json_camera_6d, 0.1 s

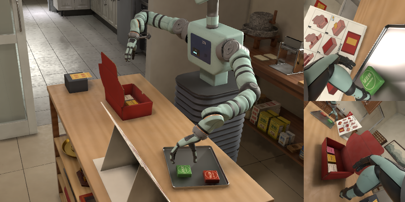R -119 -239 1942, -10 95 30, -31 25 -92, 61, tips 13 3 105, 17 76 106, 3 77 105. L 125 231 1343, -3 97 23, 100 2 7, 72, tips 13 3 105, 18 -82 106, 3 -81 106. Base. Camera 877, 5 -89 -46
{"right": {"position": [-0.119, -0.239, 1.942], "rotation": [0.947, 0.181, -0.265, -0.306, 0.254, -0.918], "gripper": 0.061, "thumb": [0.013, 0.003, 0.105], "index": [0.017, 0.076, 0.106], "middle": [0.003, 0.077, 0.105]}, "left": {"position": [0.125, 0.231, 1.343], "rotation": [-0.060, -0.233, 0.971, 0.998, 0.017, 0.066], "gripper": 0.072, "thumb": [0.013, 0.003, 0.105], "index": [0.018, -0.082, 0.106], "middle": [0.003, -0.081, 0.106]}, "base": [0.000, 0.000, 0.000]}

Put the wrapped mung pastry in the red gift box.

{"right": {"position": [-0.119, -0.239, 1.942], "rotation": [0.947, 0.180, -0.266, -0.306, 0.253, -0.918], "gripper": 0.061, "thumb": [0.013, 0.002, 0.105], "index": [0.017, 0.077, 0.106], "middle": [0.003, 0.076, 0.105]}, "left": {"position": [0.126, 0.257, 1.355], "rotation": [-0.052, -0.233, 0.971, 0.998, 0.020, 0.058], "gripper": 0.072, "thumb": [0.013, 0.002, 0.105], "index": [0.018, -0.082, 0.106], "middle": [0.003, -0.081, 0.105]}, "base": [0.000, 0.000, 0.000]}
